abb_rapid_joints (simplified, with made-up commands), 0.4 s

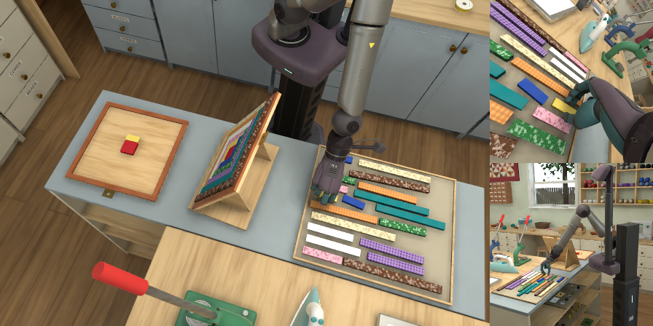R joints -79 43 -23 108 -77 6 114, 356 426 918, -1 0 -100, 89 46 -1, 21, tips 15 29 125, 23 65 125, 7 65 125, -10 40 66, -21 39 60. Torso joints 745. Base. Camera 819 525 1894, -33 -31 -89, -70 72 1
MoveAbsJ [-79.0,43.3,-23.0,107.7,-77.2,6.4,113.9], v10, fine, tool0;
g_MoveTo 21.3;
Set_thumb [14.8,28.8,124.6];
Set_index [23.5,64.9,125.3];
Set_middle [6.7,65.2,124.8];
Set_ring [-10.1,40.1,66.3];
Set_little [-21.3,39.3,59.8];
Set_torso [745.1];
Set_base [0.0,0.0,0.0];

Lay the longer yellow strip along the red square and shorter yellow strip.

MoveAbsJ [-82.1,45.4,-27.0,107.6,-79.0,3.8,117.9], v40, fine, tool0;
g_MoveTo 32.2;
Set_thumb [14.8,22.8,124.6];
Set_index [23.5,69.9,125.3];
Set_middle [6.7,70.2,125.8];
Set_ring [-10.2,40.4,65.7];
Set_little [-21.3,38.7,59.1];
Set_base [0.0,0.3,0.0];
